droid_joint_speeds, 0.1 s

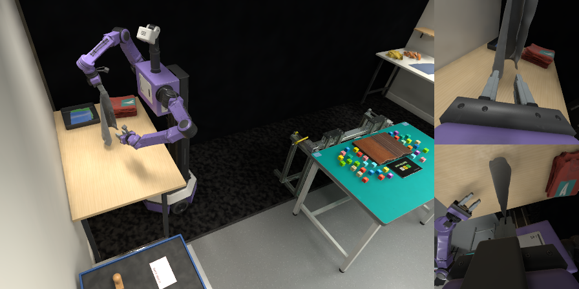R joints 161 -6 32 86 42 -107 78, 401 -8 1235, -31 6 -95, -21 -98 0, 2. L joints 100 87 49 127 157 39 -119, 384 150 1006, 18 -94 -30, -98 -19 0, 34. Torso joints 810. Base. Camera 761 1651 2219, -47 -60 -65, -83 56 8

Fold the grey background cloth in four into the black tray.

[0.00, 0.00, 0.00, 0.00, 0.00, 0.00, 0.00, 1.00, 0.00, 0.00, 0.00, 0.00, 0.00, 0.00, 0.00, 0.64, 0.000, 0.000, 0.000, 0.00]
